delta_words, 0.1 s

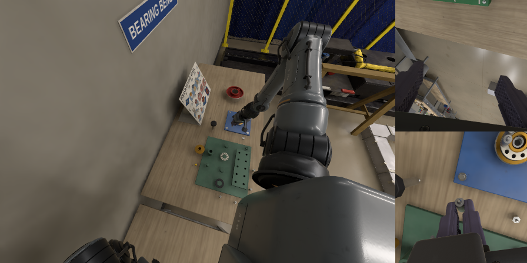R 254 770 504, -21 95 22, 97 18 15, 10. L -114 526 -222, 33 76 -56, 52 35 78, 94. Base. Head -66 60. Camera 1765, 0 87 50, 100 0 0

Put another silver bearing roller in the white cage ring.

R right 39 down 1 away 39 tipaway 17 ccw 3 tipright 1 close 10 L right 0 B500500500 E500500
